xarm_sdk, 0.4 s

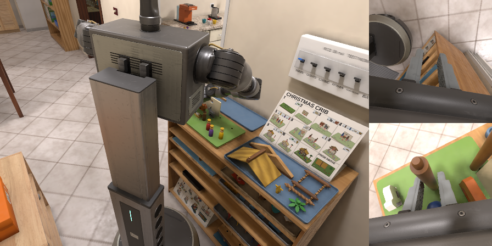R 587 55 72, 47 53 -71, 74 -67 0, 24. L 421 381 134, 0 0 -100, 100 -4 0, 25. Base. Camera -609 -432 862, 73 33 -59, 43 -90 4
right.set_servo_cartesian([587.2, 55.0, 71.9, -179.9, -45.0, 48.0])
right.set_gripper_position(189)
left.set_servo_cartesian([421.0, 380.7, 133.7, 179.7, 0.1, 87.8])
left.set_gripper_position(191)
base.move(0.0, 0.0, 0.0)

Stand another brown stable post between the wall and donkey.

right.set_servo_cartesian([587.4, 55.8, 103.6, -179.9, -45.0, 47.9])
left.set_servo_cartesian([421.4, 380.7, 133.7, 179.7, 0.1, 87.8])
